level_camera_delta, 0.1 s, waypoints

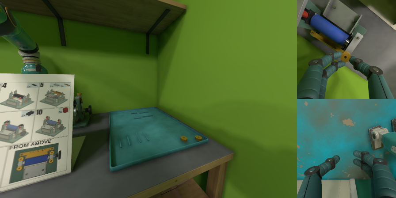R 99 701 -466, 0 100 0, -41 0 91, 33, tips 0 -26 146, 12 24 147, -12 24 147. L -563 71 521, 12 99 -1, -59 6 -81, 12, tips 0 14 145, 12 -19 147, -12 -9 145. Base. Head 46 11. Camera 1047, 0 19 98, 100 0 0

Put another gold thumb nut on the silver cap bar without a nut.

R500500500500500500501t500500500i500500500m500500500 L501501501500524500488t500488495i500524490m500502500 B500500500 E500495
